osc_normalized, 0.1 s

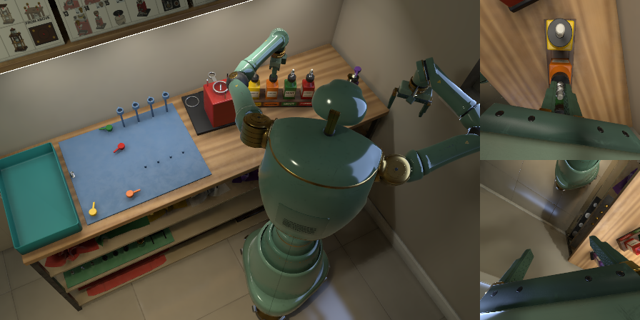R 397 -261 1186, 0 0 -100, 0 100 0, 110. L 589 304 993, 0 -1 -100, 99 14 0, 15. Base. Camera -859 38 2451, 53 15 -83, 32 -95 4

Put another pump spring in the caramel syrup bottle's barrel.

[0.000, 0.000, 0.000, 0.000, 0.000, 0.000, -1.00, 0.001, 0.000, -0.005, 0.000, 0.000, 0.000, 1.00, 0.000, 0.000, 0.000]
